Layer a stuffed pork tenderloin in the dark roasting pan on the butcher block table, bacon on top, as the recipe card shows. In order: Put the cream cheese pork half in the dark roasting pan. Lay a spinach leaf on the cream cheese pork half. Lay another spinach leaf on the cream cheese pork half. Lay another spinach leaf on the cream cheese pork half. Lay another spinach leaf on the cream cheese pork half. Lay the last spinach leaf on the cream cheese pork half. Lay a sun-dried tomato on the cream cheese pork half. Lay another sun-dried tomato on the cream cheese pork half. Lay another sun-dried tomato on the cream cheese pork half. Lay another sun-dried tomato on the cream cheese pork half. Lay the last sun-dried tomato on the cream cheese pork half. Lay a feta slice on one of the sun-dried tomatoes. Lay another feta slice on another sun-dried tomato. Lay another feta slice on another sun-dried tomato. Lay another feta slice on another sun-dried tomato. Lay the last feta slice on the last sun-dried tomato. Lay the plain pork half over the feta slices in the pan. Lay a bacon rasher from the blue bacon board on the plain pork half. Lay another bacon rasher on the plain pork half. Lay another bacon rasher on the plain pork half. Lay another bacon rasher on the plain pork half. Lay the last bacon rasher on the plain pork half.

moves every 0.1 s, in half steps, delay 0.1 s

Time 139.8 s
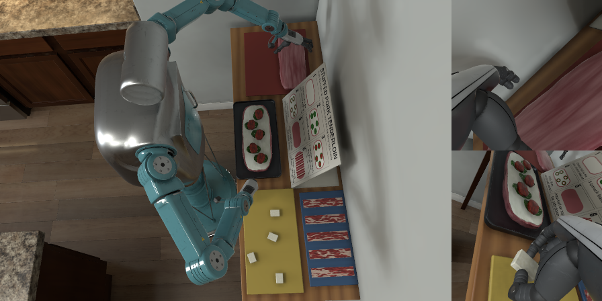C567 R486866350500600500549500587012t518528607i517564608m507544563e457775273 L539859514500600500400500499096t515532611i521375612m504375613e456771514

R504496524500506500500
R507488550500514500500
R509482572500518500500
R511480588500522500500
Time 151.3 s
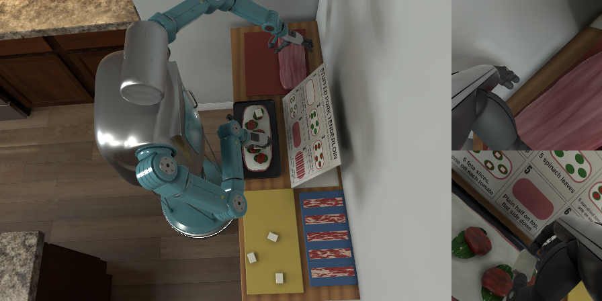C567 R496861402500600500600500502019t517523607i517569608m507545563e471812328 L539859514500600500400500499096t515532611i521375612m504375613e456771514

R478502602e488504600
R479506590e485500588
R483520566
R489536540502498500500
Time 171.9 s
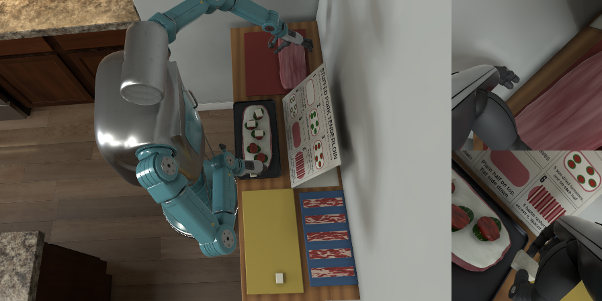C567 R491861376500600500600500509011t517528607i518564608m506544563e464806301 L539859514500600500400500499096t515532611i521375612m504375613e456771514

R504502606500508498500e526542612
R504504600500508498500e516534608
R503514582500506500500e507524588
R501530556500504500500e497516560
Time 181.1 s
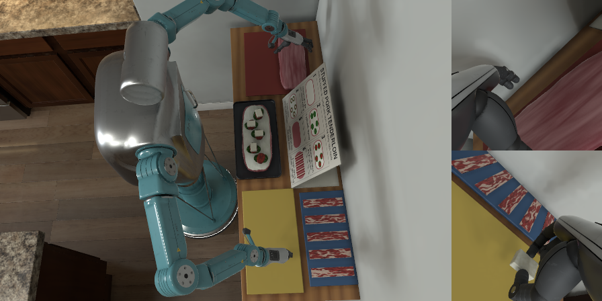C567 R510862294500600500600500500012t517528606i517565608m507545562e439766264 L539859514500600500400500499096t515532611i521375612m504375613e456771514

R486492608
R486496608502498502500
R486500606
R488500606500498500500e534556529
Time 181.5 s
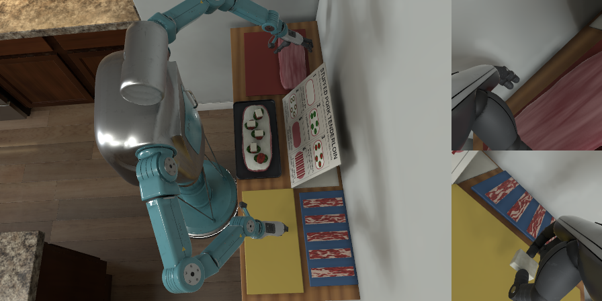C567 R507860314500600500600500500012t517528606i517565608m507545562e442772266 L539859514500600500400500499096t515532611i521375612m504375613e456771514

R488500608e537560535
R488500608
R486502608
R486502606
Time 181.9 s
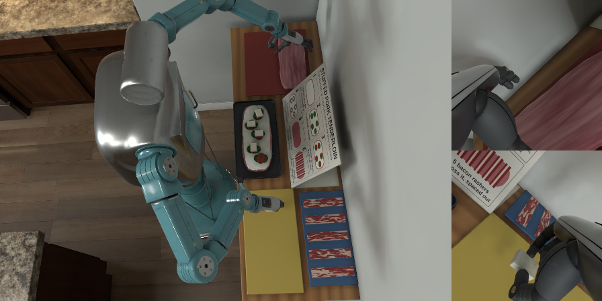C567 R505861340500600500600500501012t517528606i517565608m507545562e451788276 L539859514500600500400500499096t515532611i521375612m504375613e456771514

R486502606500498500500
R486502608e539564573
R486502608e539560581
R488500608e533556589
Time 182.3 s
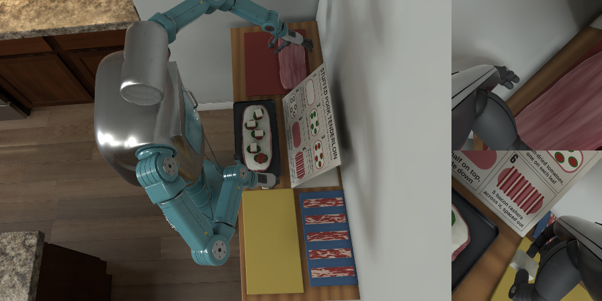C567 R502861363500600500600500502012t517528606i517565608m507545562e459803291 L539859514500600500400500499096t515532611i521375612m504375613e456771514

R486500606e527550592
R486502600500498500500e523542590
R489508588e517534582
R493522564
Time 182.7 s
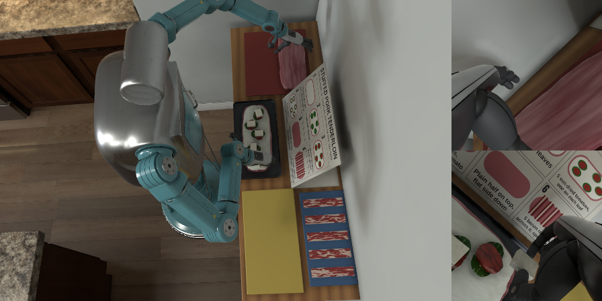C567 R499862384500600500600500502012t517528606i517565608m507545562e464812310 L539859514500600500400500499096t515532611i521375612m504375613e456771514

R495534538
R498534518
R500524506
R500512500
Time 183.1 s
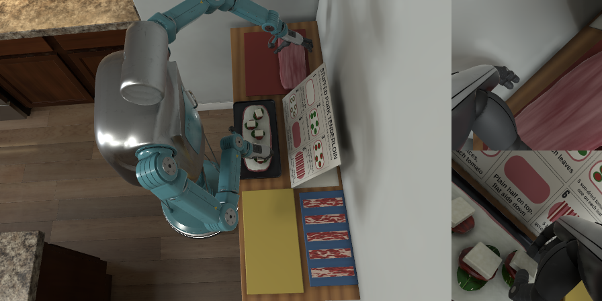C567 R499868389500600500600500502012t517528606i517565608m507545562e463815316 L539859514500600500400500499096t515532611i521375612m504375613e456771514

hold
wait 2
Rt500502499i501496498
Rt500501500i500499500
Rt500499500i500501500
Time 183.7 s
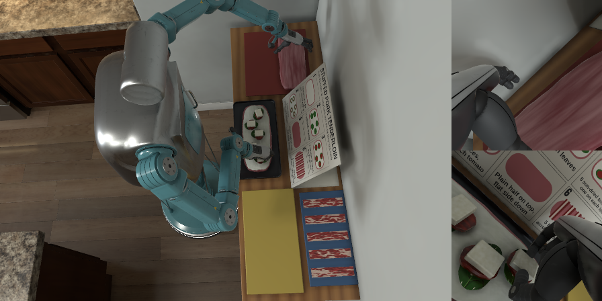C567 R499868389500600500600500502012t517528607i518565608m507545562e463815316 L539859514500600500400500499096t515532611i521375612m504375613e456771514

Rt500498500i500502500
Rt500497500i500502500
Rt500497500i500503500
Rt499495500i499505499m500499504
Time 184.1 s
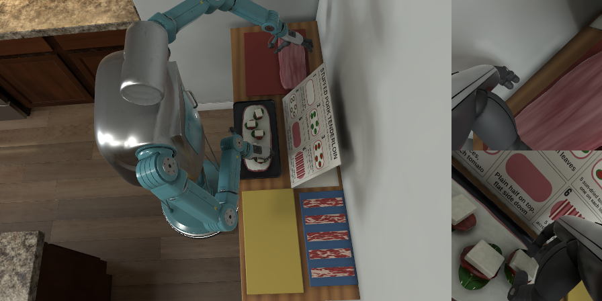C567 R499868389500600500600500502017t517525607i517568609m507545562e463815316 L539859514500600500400500499096t515532611i521375612m504375613e456771514

Rt499497500m500499506
Rm500500506
Rm500500506
Rm500500506
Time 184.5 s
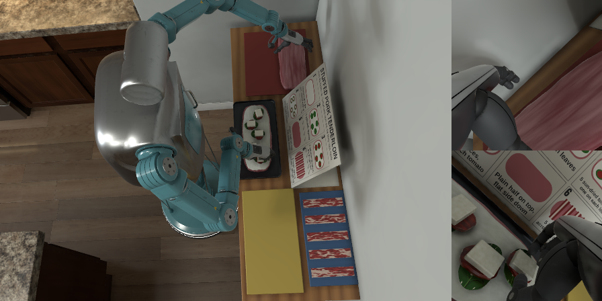C567 R499868389500600500600500502021t516522607i517572608m507544570e463815316 L539859514500600500400500499096t515532611i521375612m504375613e456771514

hold
R500490500
R500470500
R504450492
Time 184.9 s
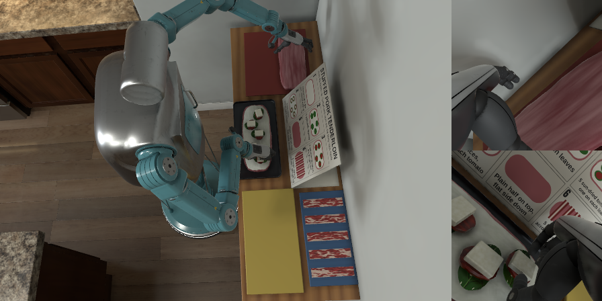C567 R499866389500600500600500502021t516522607i517572608m507544574e463814315 L539859514500600500400500499096t515532611i521375612m504375613e456771514

R512438476e520476476
R525448450
R541474425
R549494407
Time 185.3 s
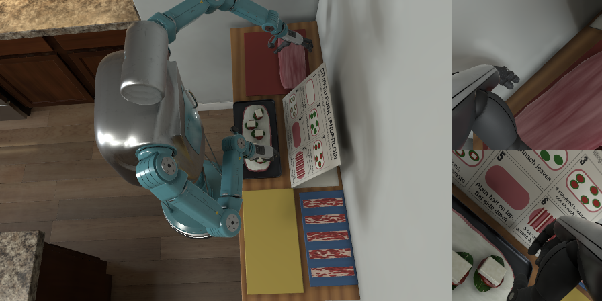C567 R504856379500600500600500502021t516522607i517572608m507544574e465808306 L539859514500600500400500499096t515532611i521375612m504375613e456771514

R550500401
R550500401e485446422
R550500401e485444428
R548502401e481448436
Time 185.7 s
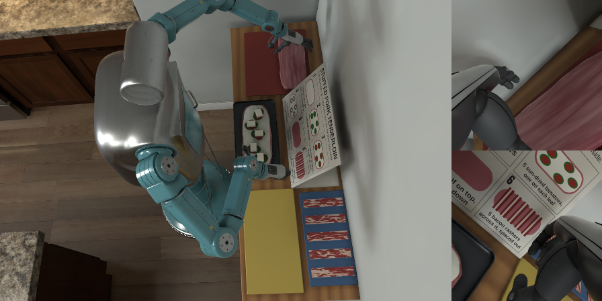C567 R514856358500600500600500503021t516522607i517572608m507544574e462798290 L539859514500600500400500499096t515532611i521375612m504375613e456771514

R548504401
R548506401500498500500
R546508401
R546510401
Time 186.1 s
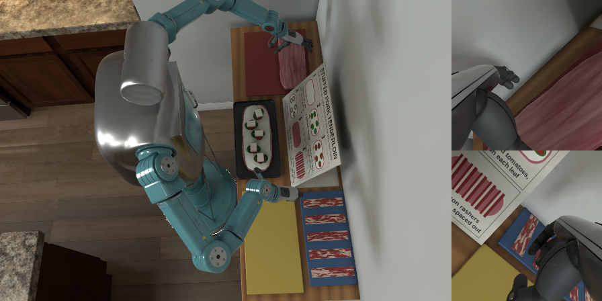C567 R524857337500600500600500503021t516522607i517572608m507544574e457788279 L539859514500600500400500499096t515532611i521375612m504375613e456771514

R548510401
R546510401
R546508401
R546508401e502476490
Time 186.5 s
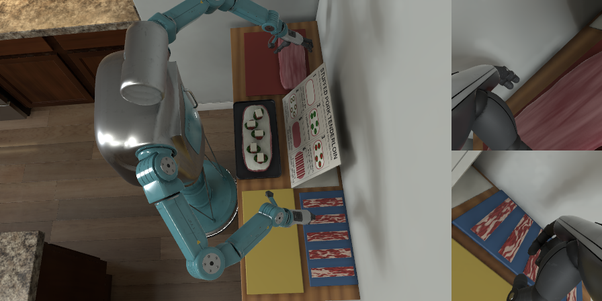C567 R534859316500600500600500503021t516522607i517572608m507544574e455783275 L539859514500600500400500499096t515532611i521375612m504375613e456771514

R546510401e508480496
R546510399
R546510401
R545508405
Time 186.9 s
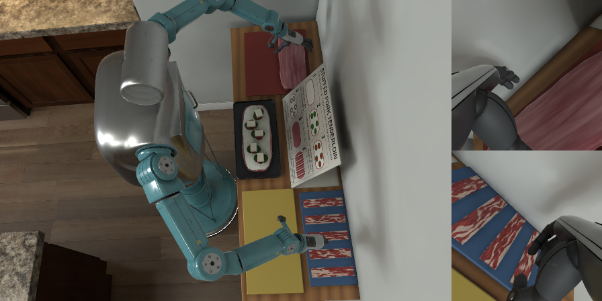C567 R544861294500600500600500503021t516522607i517572608m507544574e458780275 L539859514500600500400500499096t515532611i521375612m504375613e456771514

R541506411
R533506424
R527506440
R519504460
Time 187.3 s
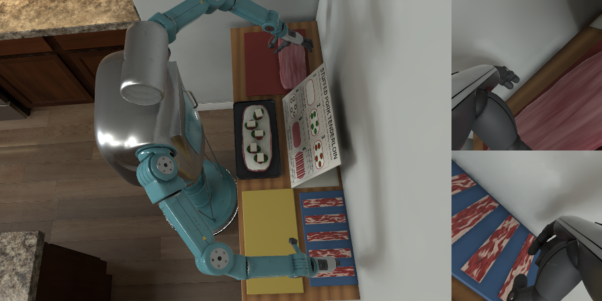C567 R551863278500600500600500503021t516522607i517572608m507544574e463782280 L539859514500600500400500499096t515532611i521375612m504375613e456771514

R508502482498498500500
hold
hold
hold
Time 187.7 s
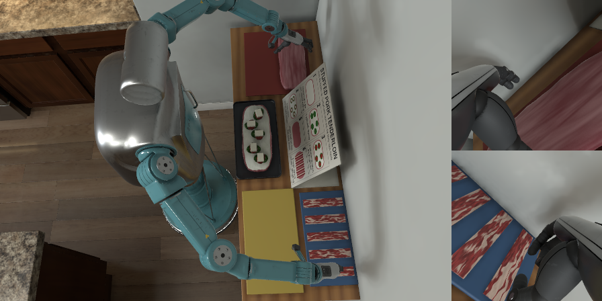C567 R552863276500600500600500504021t516522607i517572608m507544574e464783281 L539859514500600500400500499096t515532611i521375612m504375613e456771514

Rt501498504i500503506m499499505
Rt501490513i500514515m499503521
Rt501478517i501526516m498525542
Rt499471511i503528508m498549543
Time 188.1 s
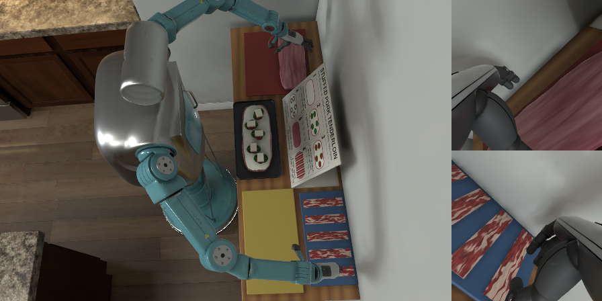C567 R552863276500600500600500504042t518511620i516588623m505548598e464783281 L539859514500600500400500499096t515532611i521375612m504375613e456771514

Rt499477503i505517501m499557527
Rt498487499m500533509
Rm500518500
Rm500507499
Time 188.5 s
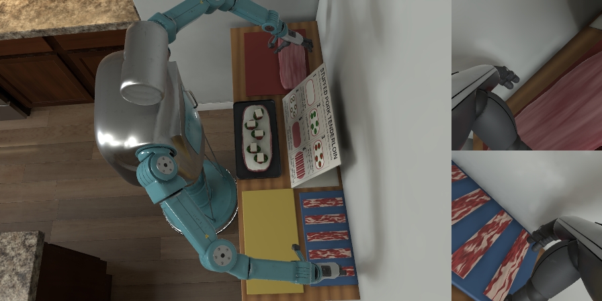C567 R552863276500600499600500504096t515488623i521605624m504601626e464783281 L539859514500600500400500499096t515532611i521375612m504375613e456771514

Ri500501500
hold
hold
Le494510502
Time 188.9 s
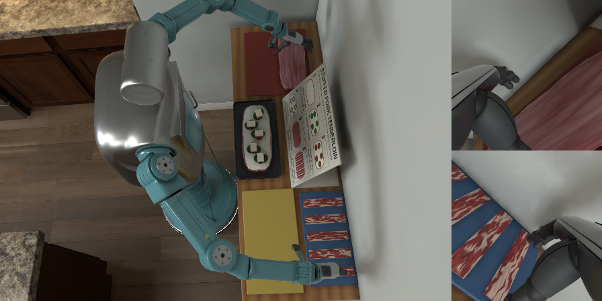C567 R552863276500600499600500504096t515487623i521606624m504606625e464783281 L539859514500600500400500499096t515532611i521375612m504375613e456771514

Le484520506
Le482526506
Le484528504
Le484528502
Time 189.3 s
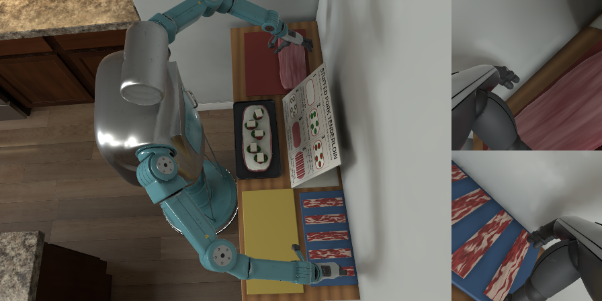C567 R552863276500600499600500504096t515487623i521606624m504606625e464783281 L539859514500600500400500499096t515532611i521375612m504375613e453776515

Le484528500
Le484528498
Le486530496
Le486530496
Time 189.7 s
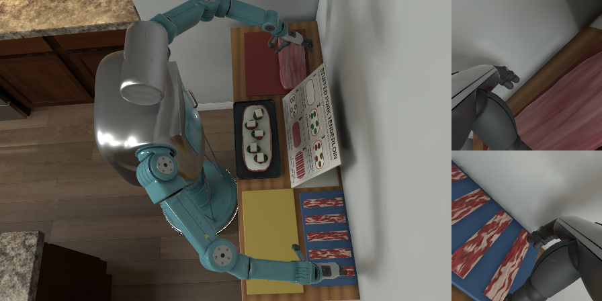C567 R552863276500600499600500504096t515487623i521606624m504606625e464783281 L539859514500600500400500499096t515532611i521375612m504375613e450782514

Le488530494
Le488530492
Le490530490
Le490532488
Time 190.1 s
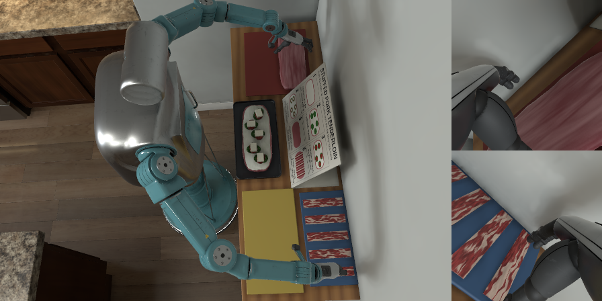C567 R552863276500600500600500504096t515487623i521606624m504606625e464783281 L539859514500600500400500499096t515532611i521375612m504375613e447788513

Le490532486
hold
hold
hold
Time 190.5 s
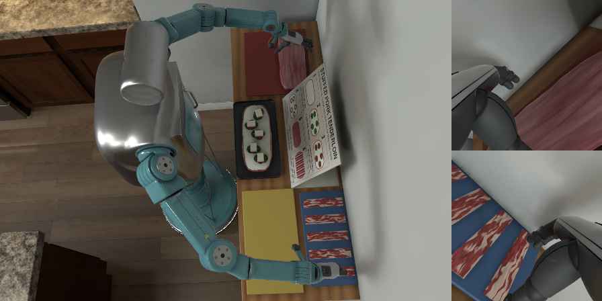C567 R552863276500600499600500504096t515487623i521606624m504606625e464783281 L539859514500600500400500499096t515532611i521375612m504375613e446792511

L504514500506500502500t500503497i500497497m500496497
L506532500510500504500t500504496i500495495m500494495
L508546498514500508500t500504496
L508554498516500510500m500498498
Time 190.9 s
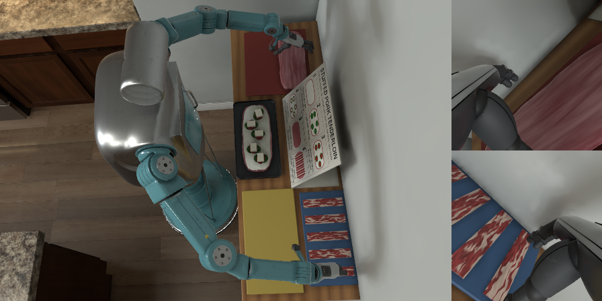C567 R552863276500600499600500504096t515487623i521606624m504606625e464783281 L540864514497600505400498499096t515535608i521372608m504371609e448793509

L508552498514500506500
L506546500508500502500
L502536502
L498526500
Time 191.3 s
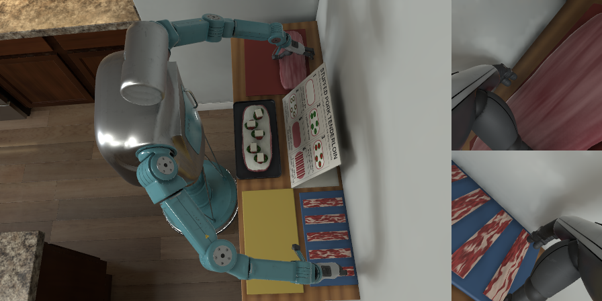C567 R552863276500600499600500504096t515487623i521606624m504606625e464783281 L541874514493599512400493498096t515536607i521370607m504370608e455796501

L490516500
L480510500
L472504502
L470502502500500502500
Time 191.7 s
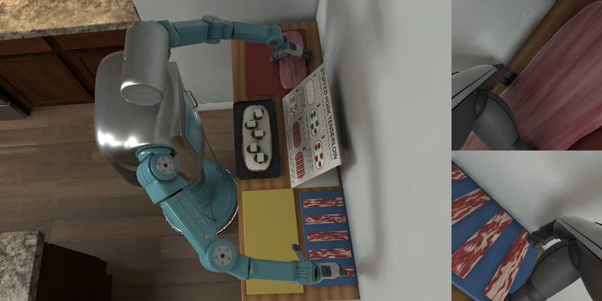C567 R552863276500600500600500504096t515487623i521606624m504606625e464783281 L538877514494599512400494498096t515536607i521368606m504368607e452798502

L474502502
R500500500 L480500500i500503502m500502501
L488494498m500503501
L494488500498500500500
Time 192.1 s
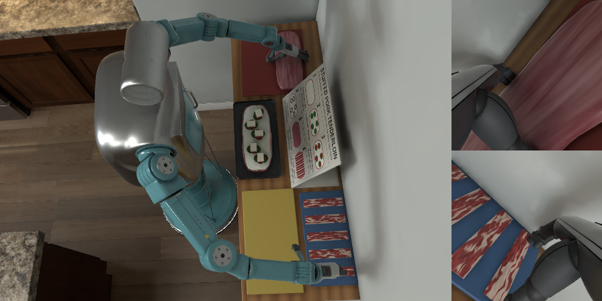C567 R552863276500600500600500504096t515487623i521606624m504606625e464783281 L534877514493599513400493498096t515536607i521369606m504369608e448798505

L498484500492502494500i499503502
L498484498488502488500
L500484496484504484500i499500500m500499500
L500486496484504486500i500499499
